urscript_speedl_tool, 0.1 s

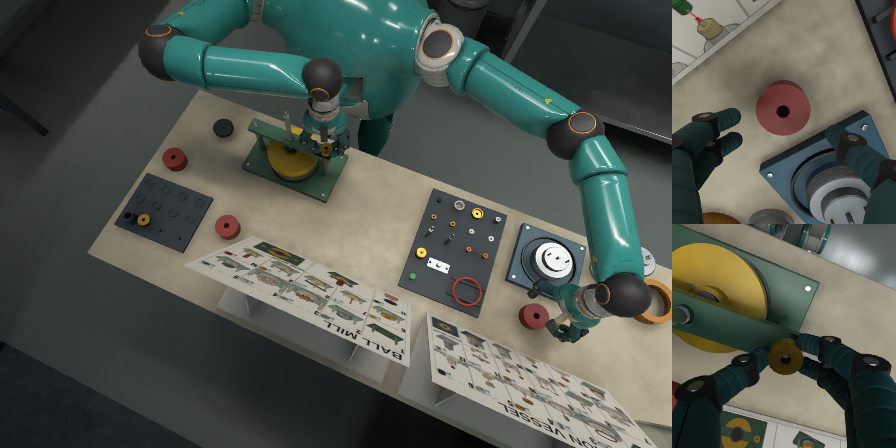R -23 773 467, 0 100 1, 100 0 0, 20, tips 0 -19 146, 12 18 147, -12 18 147. L 466 851 101, 0 100 0, -51 0 86, 73, tips 0 45 145, 12 -45 146, -12 -45 146. Base. Camera 917, 0 94 34, 100 0 0

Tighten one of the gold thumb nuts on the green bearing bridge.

speedl(in_tool([0.000, 0.000, 0.000, 0.00, 0.00, 0.00]), a=5) # right
rq_move(214) # right
set_thumb([0.000, -0.089, 0.026]) # right
set_index([0.000, 0.061, 0.013]) # right
set_middle([0.000, 0.058, 0.014]) # right
speedl(in_tool([0.000, 0.000, 0.000, 0.00, 0.00, 0.00]), a=5) # left
rq_move(106) # left
set_thumb([0.000, 0.000, 0.000]) # left
set_index([0.000, 0.000, 0.000]) # left
set_middle([0.000, 0.000, 0.000]) # left
set_base([0.000, 0.000, 0.00])
